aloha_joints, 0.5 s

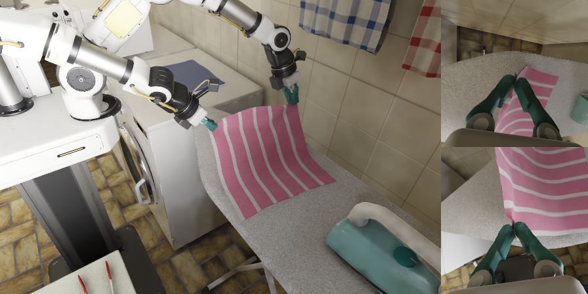R joints -63 50 10 75 17 19 145, 239 424 1024, 2 64 -77, 100 -3 0, 1. L joints 72 41 3 83 7 36 11, 268 691 1029, 22 29 -93, 98 -9 20, 2. Torso joints 726. Camera 787 108 1463, -66 41 -63, 54 84 -1
[1.260, 0.715, 0.055, 1.449, 0.126, 0.624, 0.197, 0.02, -1.105, 0.879, 0.180, 1.301, 0.289, 0.324, 2.535, 0.01, 0.726]

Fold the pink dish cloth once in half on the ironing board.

[1.261, 0.715, 0.056, 1.449, 0.127, 0.624, 0.196, 0.00, -1.106, 0.878, 0.179, 1.302, 0.289, 0.324, 2.535, 0.00, 0.726]
